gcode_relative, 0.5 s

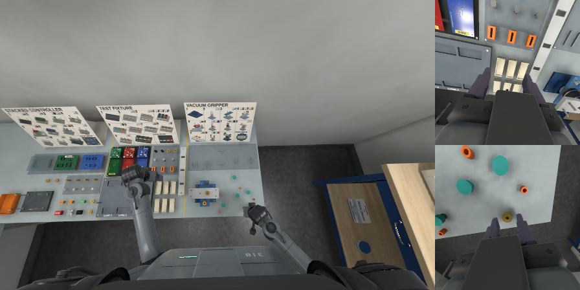R 111 -187 36, 0 0 -100, 0 -100 0, 39. L 299 349 155, 0 0 -100, 0 -100 0, 71. Base. Camera 212 -2 981, 31 -1 -95, -3 -100 0

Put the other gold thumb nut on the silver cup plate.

T1 G91 G1 X1.2 Y0.4 Z-18.6
